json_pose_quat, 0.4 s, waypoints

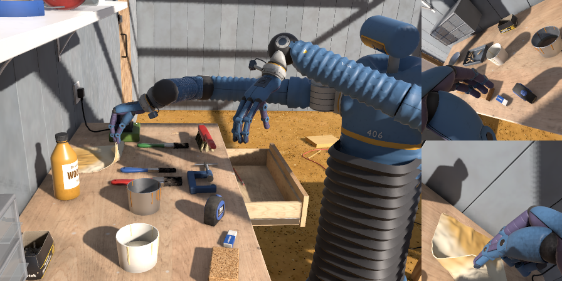R 812 -639 254, 20 -27 -94, 55 -77 33, 0, tips 17 35 144, 15 45 143, 6 37 68, -9 36 58. L 741 -139 387, 0 0 -100, -100 0 0, 116, tips 15 27 139, 23 -111 142, 6 -111 142, -10 -112 137. Camera 1622 431 742, -73 -59 -35, -64 77 3
{"right": {"position": [0.812, -0.639, 0.254], "rotation": [0.160, 0.939, 0.300, 0.054], "gripper": 0.000, "thumb": [0.017, 0.035, 0.144], "index": [0.015, 0.045, 0.143], "middle": [0.006, 0.037, 0.068], "ring": [-0.009, 0.036, 0.058]}, "left": {"position": [0.741, -0.139, 0.387], "rotation": [0.000, 0.707, -0.707, -0.001], "gripper": 0.116, "thumb": [0.015, 0.027, 0.139], "index": [0.023, -0.111, 0.142], "middle": [0.006, -0.111, 0.142], "ring": [-0.010, -0.112, 0.137]}}

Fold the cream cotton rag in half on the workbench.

{"right": {"position": [0.786, -0.586, 0.208], "rotation": [0.223, 0.926, 0.297, 0.071], "gripper": 0.001, "thumb": [0.017, 0.066, 0.138], "index": [0.021, 0.015, 0.125], "middle": [0.006, 0.037, 0.066], "ring": [-0.009, 0.035, 0.058]}, "left": {"position": [0.741, -0.139, 0.386]}}
